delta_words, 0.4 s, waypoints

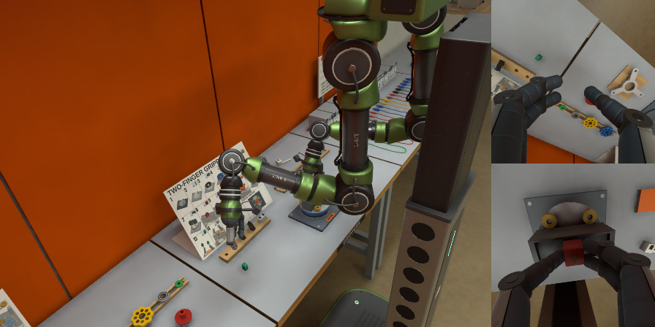R 176 946 1200, 6 100 6, 64 -9 77, 20, tips 0 -17 145, 12 19 146, -12 19 146. L -110 802 800, 0 100 0, -17 0 -99, 27, tips 0 23 146, 12 -21 147, -12 -22 146. Base. Camera 1883, -6 56 83, 99 10 0

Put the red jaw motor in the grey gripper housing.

R down 10 tipaway 0 close 15t500508498i500493497m500494498 L open 1t500500500i500501500m500500500 B500500500
